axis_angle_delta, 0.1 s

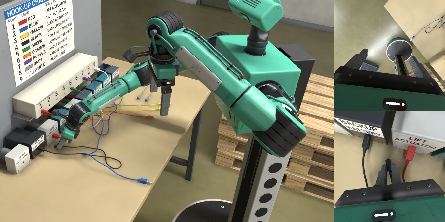R 794 -241 826, 47 -10 -88, -20 -98 0, 12. L 505 320 1403, 0 0 -100, 0 -100 0, 110. Base. Camera 752 1182 1968, -25 -79 -56, -96 25 8

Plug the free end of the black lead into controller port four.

right position: -1.3 -0.1 2.2; rotation: 0.43 0.90 0.09 0.4; gripper: 0.0
left position: 0.0 -0.1 0.1; rotation: 0.56 -0.82 -0.11 0.1
base: 0.0 0.0 0.0
